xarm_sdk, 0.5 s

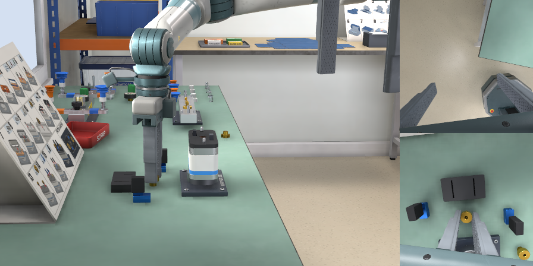R 717 -112 24, 0 0 -100, -56 -83 0, 23. L 622 403 307, 0 0 -100, 0 -100 0, 128. Base. Camera 1125 1062 439, -39 -89 -26, -92 40 1
right.set_servo_cartesian([716.7, -111.6, 23.9, -179.9, 0.0, -33.9])
right.set_gripper_position(156)
left.set_servo_cartesian([621.8, 403.3, 307.2, 179.9, 0.1, 0.1])
left.set_gripper_position(850)
base.move(0.0, 0.0, 0.0)

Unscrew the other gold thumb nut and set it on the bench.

right.set_servo_cartesian([717.1, -111.2, 22.4, -180.0, 0.1, -33.9])
right.set_gripper_position(448)
left.set_servo_cartesian([622.0, 403.2, 307.1, 179.9, 0.1, 0.0])
